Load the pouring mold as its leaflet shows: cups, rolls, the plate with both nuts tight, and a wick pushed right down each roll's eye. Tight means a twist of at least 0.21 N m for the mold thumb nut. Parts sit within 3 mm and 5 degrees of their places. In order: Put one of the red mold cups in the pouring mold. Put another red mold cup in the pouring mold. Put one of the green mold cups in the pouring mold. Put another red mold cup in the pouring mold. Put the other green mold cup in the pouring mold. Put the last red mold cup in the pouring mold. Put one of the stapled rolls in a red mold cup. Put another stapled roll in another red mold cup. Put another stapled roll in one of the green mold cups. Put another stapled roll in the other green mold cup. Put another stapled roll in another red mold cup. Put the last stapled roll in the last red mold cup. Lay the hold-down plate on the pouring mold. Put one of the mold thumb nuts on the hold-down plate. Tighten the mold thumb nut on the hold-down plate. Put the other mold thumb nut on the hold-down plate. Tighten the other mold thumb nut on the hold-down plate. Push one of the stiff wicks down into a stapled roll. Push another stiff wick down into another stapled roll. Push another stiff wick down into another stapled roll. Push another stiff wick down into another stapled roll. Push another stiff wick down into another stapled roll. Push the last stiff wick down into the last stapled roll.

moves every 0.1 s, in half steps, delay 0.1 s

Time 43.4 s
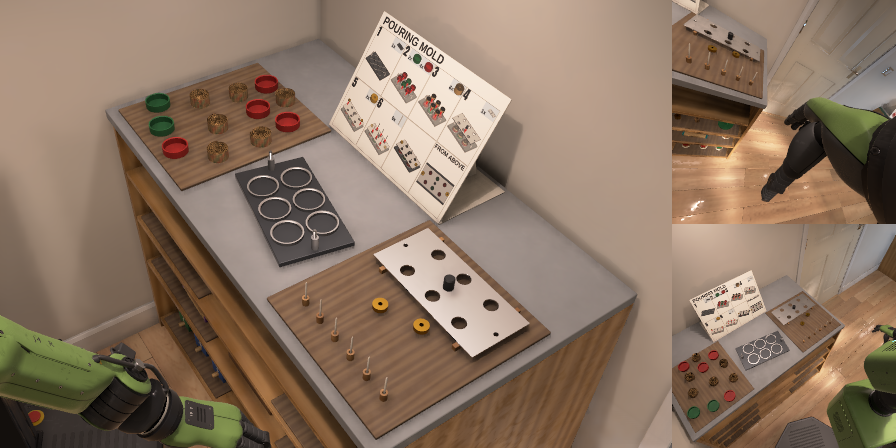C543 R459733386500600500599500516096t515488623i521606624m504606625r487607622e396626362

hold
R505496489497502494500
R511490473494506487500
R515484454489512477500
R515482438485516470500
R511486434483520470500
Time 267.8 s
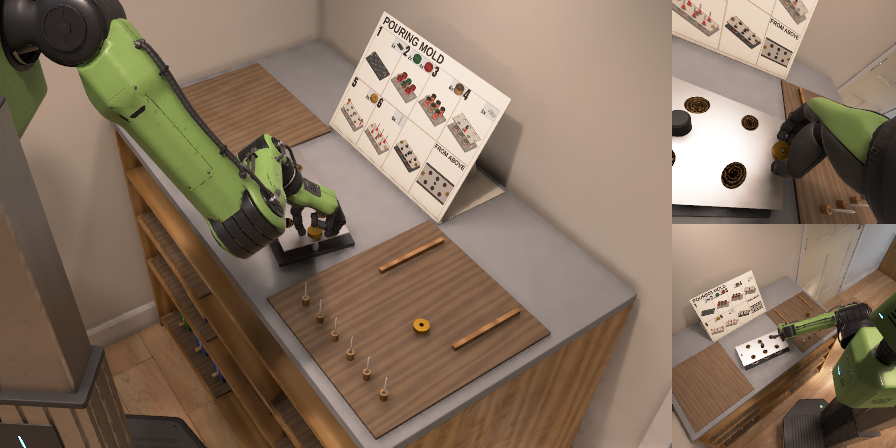C543 R489759523496600498598504521037t514519624i524571625m506572625r490540561e467682449

R496500498506404495500
R498502498505404493500t500510500i500495500m501492500r500500502
R498502498509404491500t500512500i500492500m501490500
R498500498509424493500t500505499i500498500m500499500
R500498498506462495500t501515496i499494498m499497498r500500498
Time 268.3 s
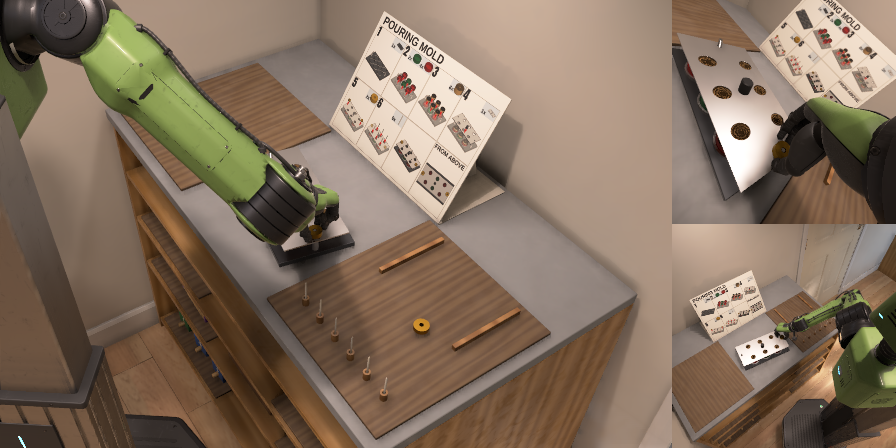C543 R488759523502600501554498584030t515524625i524570625m506568625r490540566e478667442

R502500502498512502500t502528490i498489496m499490495r500500497
R504500504493558507500t503536484i498484494m499485493
R505498506493586509500m500487494r500500497
R505498506493596509500t504537484i498484495m500485494r500500497
R504498504495598507500
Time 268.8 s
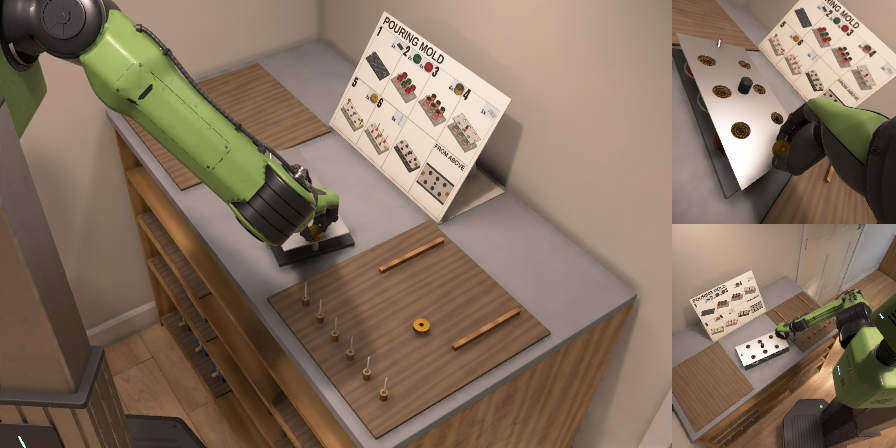C543 R488759523500600500562500579020t516528624i524564624m505564623r490540563e476669442

R504498504496598504500t504537483r500500497
R504500502498598502500t504536484i498487496m500487495
R502500500498598500500t503533486i498489496m500489496r500501497
R502500500498598498500t503531488i498490497m500490496
R500500500497598494500t503529489i498491497m499490496r500501498
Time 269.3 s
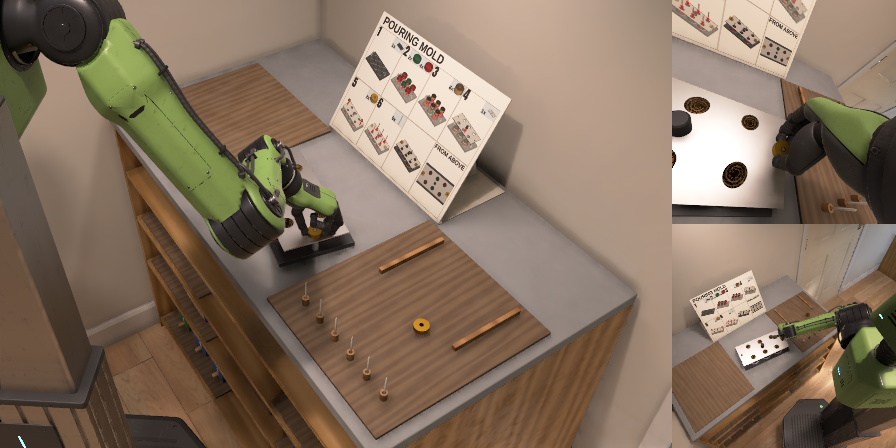C543 R489759523496600500600504502021t515528624i524562624m506564624r490541559e465685452

R500500500497578494500t502515496i499495499m500495498r500500499
R500500500498540496500t501500500i500499500m500499500r500499501
Rt501498500i500501500m501501500
Rt501497500i500503500m500502500
Rt501497500i500504500m500503500
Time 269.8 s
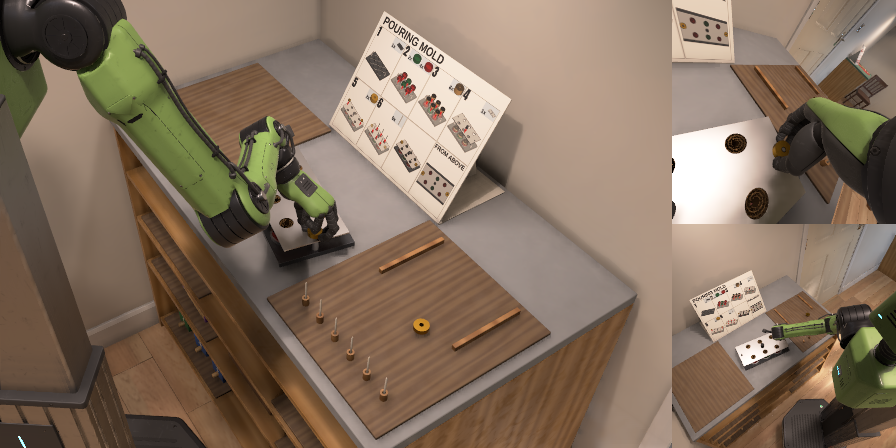C543 R489759523499600500588500452024t514525625i524563625m506565624r490540558e460692463

Rt501494499i500507500m500507500r500500502
Rt501495500m500505501r500500505
Rt500498500i500505501r500500505
Rm500501501r500500505
R498500500
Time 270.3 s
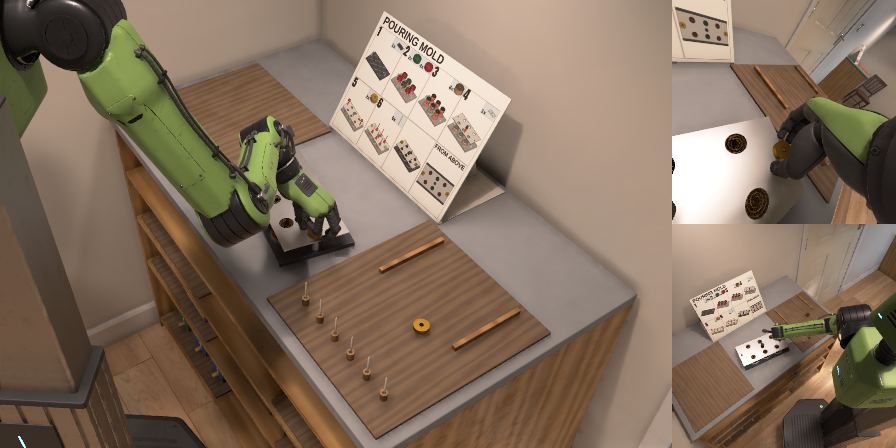C543 R489759523499600500588501452037t515519624i524571625m506572625r490540562e459692464

Rt500501500r500500502
hold
hold
R502498500502462504500
R502498500503422506500
R500498498501406506500
